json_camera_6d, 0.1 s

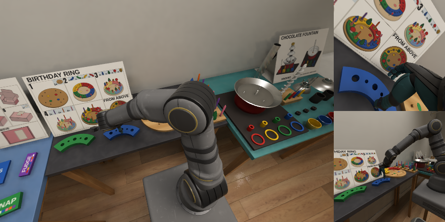R -221 69 670, 0 63 78, -9 -77 63, 63, tips 12 1 105, 18 77 106, 3 77 105. Base. Camera 617, 0 -63 -78
{"arm": {"position": [-0.221, 0.069, 0.670], "rotation": [-0.996, 0.070, -0.051, -0.086, -0.773, 0.629], "gripper": 0.063, "thumb": [0.012, 0.001, 0.105], "index": [0.018, 0.077, 0.106], "middle": [0.003, 0.077, 0.105]}, "base": [0.000, 0.000, 0.000]}

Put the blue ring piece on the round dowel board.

{"arm": {"position": [-0.233, 0.085, 0.685], "rotation": [-0.988, 0.117, -0.097, -0.152, -0.768, 0.622], "gripper": 0.063, "thumb": [0.012, 0.002, 0.105], "index": [0.018, 0.077, 0.105], "middle": [0.003, 0.077, 0.105]}, "base": [0.000, 0.000, 0.000]}
